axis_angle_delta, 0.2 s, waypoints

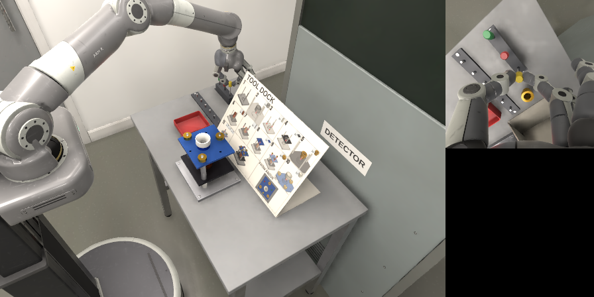R 768 322 935, 12 12 -99, 77 -64 2, 9, tips 0 -18 175, 30 94 176, 0 14 178, -30 94 176. Base. Camera 211 -651 1792, 31 58 -75, 88 -48 -1

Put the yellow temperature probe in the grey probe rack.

position: 0.0 0.0 -1.5; gripper: 0.0; thumb: 0.0 1.6 -0.7; index: 0.0 0.0 0.0; middle: 0.0 -2.4 -1.2; ring: 0.0 0.1 0.0
base: 0.0 0.0 0.0
